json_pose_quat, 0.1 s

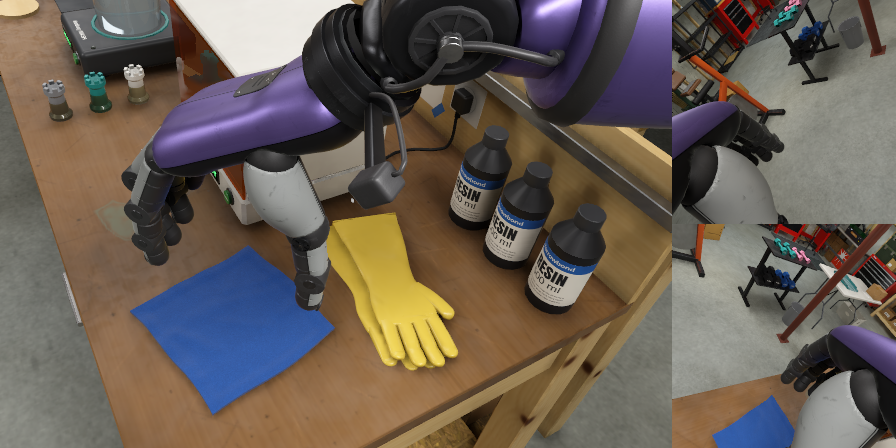R 600 -731 1126, 0 1 -100, 100 -8 0, 140, tips 26 0 218, 37 165 219, 7 168 219, -22 168 213, -48 169 186. L 769 -15 1038, 0 0 -100, -100 0 0, 168, tips 26 19 216, 37 -182 218, 7 -183 219, -22 -184 213, -49 -181 180. Camera 432 -368 1582, 13 -70 -70, -96 -26 8
{"right": {"position": [0.600, -0.731, 1.126], "rotation": [0.005, -0.736, -0.677, -0.002], "gripper": 0.140, "thumb": [0.026, 0.000, 0.218], "index": [0.037, 0.165, 0.219], "middle": [0.007, 0.168, 0.219], "ring": [-0.022, 0.168, 0.213], "little": [-0.048, 0.169, 0.186]}, "left": {"position": [0.769, -0.015, 1.038], "rotation": [0.000, 0.708, -0.706, 0.000], "gripper": 0.168, "thumb": [0.026, 0.019, 0.216], "index": [0.037, -0.182, 0.218], "middle": [0.007, -0.183, 0.219], "ring": [-0.022, -0.184, 0.213], "little": [-0.049, -0.181, 0.180]}}

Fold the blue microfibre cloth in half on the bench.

{"right": {"position": [0.619, -0.755, 1.112], "rotation": [-0.002, -0.763, -0.646, -0.005], "gripper": 0.119, "thumb": [0.026, 0.012, 0.218], "index": [0.037, 0.153, 0.219], "middle": [0.007, 0.156, 0.219], "ring": [-0.022, 0.156, 0.213], "little": [-0.048, 0.164, 0.189]}, "left": {"position": [0.768, -0.015, 1.038]}}
